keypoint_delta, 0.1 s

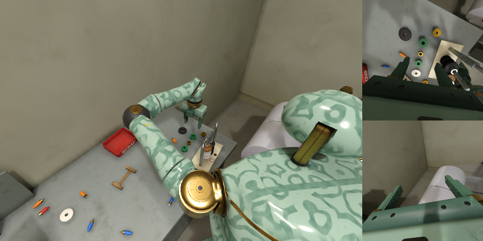R 583 586 701, 10 34 93, 99 -2 -10, 110. L 62 649 657, 0 100 0, 86 1 -51, 65. Base. Camera 1594, 0 69 72, 100 -1 0

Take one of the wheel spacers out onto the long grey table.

R500500500500500500500500500 L525464460501500497501502497 B500500500
